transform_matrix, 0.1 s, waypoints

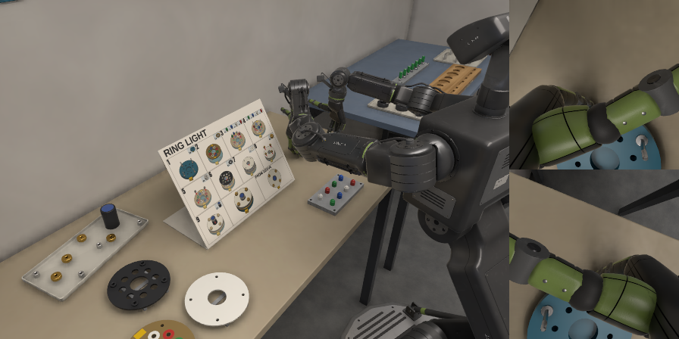R 622 -44 895, 1 69 -73, 0 -73 -69, 80, tips 123 11 37, 21 105 124, 3 107 125, -12 106 122, -29 103 103. L 620 35 896, 0 -68 -73, 0 -73 68, 82, tips 123 -11 37, 21 -106 124, 6 -109 124, -13 -109 121, -29 -103 103. Base. Camera -374 876 1614, 71 -44 -55, -54 -84 -2
right matrix: 1.000 0.003 0.007 0.622 -0.003 -0.728 0.686 -0.044 0.007 -0.686 -0.728 0.895; gripper: 0.080; thumb: 0.123 0.011 0.037; index: 0.021 0.105 0.124; middle: 0.003 0.107 0.125; ring: -0.012 0.106 0.122; little: -0.029 0.103 0.103
left matrix: 1.000 0.001 0.004 0.620 0.004 -0.733 -0.680 0.035 0.003 0.680 -0.733 0.896; gripper: 0.082; thumb: 0.123 -0.011 0.037; index: 0.021 -0.106 0.124; middle: 0.006 -0.109 0.124; ring: -0.013 -0.109 0.121; little: -0.029 -0.103 0.103
base: 0.000 0.000 0.000

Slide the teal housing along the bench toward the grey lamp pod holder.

right matrix: 1.000 0.000 -0.004 0.601 0.003 -0.725 0.688 -0.030 -0.003 -0.688 -0.725 0.895; gripper: 0.066; middle: 0.001 0.095 0.126; ring: -0.012 0.104 0.123; little: -0.028 0.104 0.102
left matrix: 1.000 -0.008 -0.009 0.598 -0.012 -0.721 -0.693 0.037 -0.001 0.693 -0.721 0.896; gripper: 0.067; middle: -0.002 -0.095 0.126; ring: -0.013 -0.103 0.122; little: -0.028 -0.105 0.102
